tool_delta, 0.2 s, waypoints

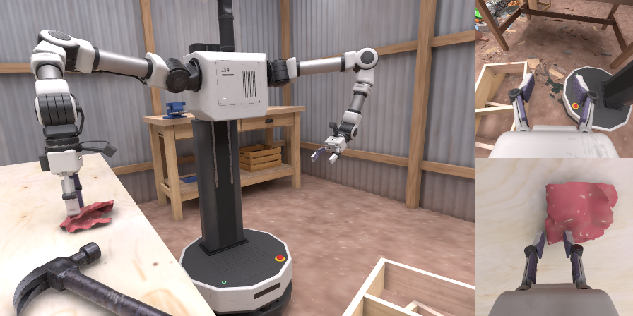R -388 229 618, 0 100 0, 32 0 -95, 35. L 332 278 1137, -69 43 -59, -65 0 76, 70. Camera 1035, -1 22 98, 100 6 0

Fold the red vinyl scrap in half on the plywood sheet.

R499500506500500500500 L500500500
